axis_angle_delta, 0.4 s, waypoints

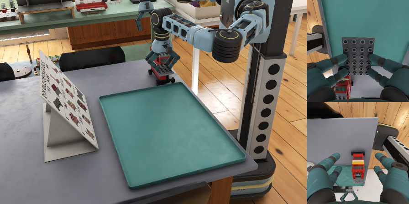R 468 -240 970, -7 33 -94, -98 -21 0, 79, tips 19 -48 131, 19 48 131, -19 48 131, -19 -48 131. L 443 214 935, 0 0 -100, 97 23 0, 41, tips 19 29 114, 19 -29 113, -19 -29 114, -19 29 114. Base. Camera 574 1417 1510, -6 -85 -52, -100 9 -3

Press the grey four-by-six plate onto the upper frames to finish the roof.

right position: 0.0 -0.1 0.0; gripper: 8.0; thumb: 0.0 0.0 0.0; index: 0.0 0.0 0.0; middle: 0.0 0.0 0.0; ring: 0.0 0.0 0.0
left position: -1.0 -17.3 2.5; rotation: -0.50 -0.23 -0.84 1.1; gripper: 2.7; thumb: 0.0 -0.5 -0.2; index: 0.0 0.9 -0.4; middle: 0.0 0.8 -0.3; ring: 0.0 -0.8 -0.3
base: 0.0 0.0 0.0
